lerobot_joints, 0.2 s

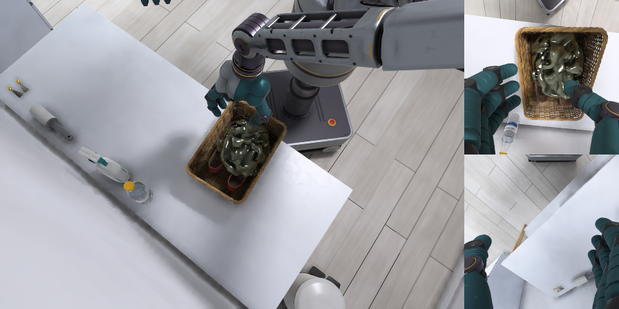R joints -11 31 1 99 -24 56 -63, 670 -117 1192, 0 0 -100, 0 100 0, 202, tips 0 -119 232, 37 116 235, 0 116 235, -37 116 235. L joints -101 -35 -110 137 -80 53 9, 444 375 1048, 8 5 -100, -78 63 -3, 90, tips 0 60 232, 37 -59 235, 0 -59 235, -37 -58 234. Torso joints 230. Camera 531 804 1940, -5 -30 -95, -99 13 1
{"right_j1.pos": -11.0, "right_j2.pos": 31.4, "right_j3.pos": 1.0, "right_j4.pos": 99.0, "right_j5.pos": -24.5, "right_j6.pos": 56.4, "right_j7.pos": -63.2, "right_grip.pos": 100, "right_thumb_x.pos": 0.0, "right_thumb_y.pos": -119.1, "right_thumb_z.pos": 232.0, "right_index_x.pos": 36.8, "right_index_y.pos": 116.4, "right_index_z.pos": 234.7, "right_middle_x.pos": 0.0, "right_middle_y.pos": 116.4, "right_middle_z.pos": 234.7, "right_ring_x.pos": -36.8, "right_ring_y.pos": 116.4, "right_ring_z.pos": 234.7, "left_j1.pos": -100.8, "left_j2.pos": -34.5, "left_j3.pos": -110.4, "left_j4.pos": 137.3, "left_j5.pos": -79.9, "left_j6.pos": 53.4, "left_j7.pos": 9.0, "left_grip.pos": 45, "left_thumb_x.pos": 0.0, "left_thumb_y.pos": 60.1, "left_thumb_z.pos": 232.1, "left_index_x.pos": 36.8, "left_index_y.pos": -58.6, "left_index_z.pos": 234.8, "left_middle_x.pos": 0.0, "left_middle_y.pos": -58.5, "left_middle_z.pos": 234.8, "left_ring_x.pos": -36.8, "left_ring_y.pos": -58.4, "left_ring_z.pos": 234.5, "t1.pos": 230.3}

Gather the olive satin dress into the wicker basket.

{"right_j1.pos": -11.0, "right_j2.pos": 31.3, "right_j3.pos": 1.0, "right_j4.pos": 99.1, "right_j5.pos": -24.5, "right_j6.pos": 56.4, "right_j7.pos": -63.2, "right_grip.pos": 100, "right_thumb_x.pos": 0.0, "right_thumb_y.pos": -119.0, "right_thumb_z.pos": 232.1, "right_index_x.pos": 36.8, "right_index_y.pos": 116.3, "right_index_z.pos": 234.7, "right_middle_x.pos": 0.0, "right_middle_y.pos": 116.3, "right_middle_z.pos": 234.7, "right_ring_x.pos": -36.8, "right_ring_y.pos": 116.3, "right_ring_z.pos": 234.7, "left_j1.pos": -105.7, "left_j2.pos": -34.3, "left_j3.pos": -108.1, "left_j4.pos": 132.7, "left_j5.pos": -73.4, "left_j6.pos": 57.6, "left_j7.pos": 7.5, "left_grip.pos": 50, "left_thumb_x.pos": 0.0, "left_thumb_y.pos": 65.7, "left_thumb_z.pos": 232.0, "left_index_x.pos": 36.9, "left_index_y.pos": -63.2, "left_index_z.pos": 234.8, "left_middle_x.pos": 0.0, "left_middle_y.pos": -63.0, "left_middle_z.pos": 234.9, "left_ring_x.pos": -36.9, "left_ring_y.pos": -62.6, "left_ring_z.pos": 234.4, "t1.pos": 229.9}
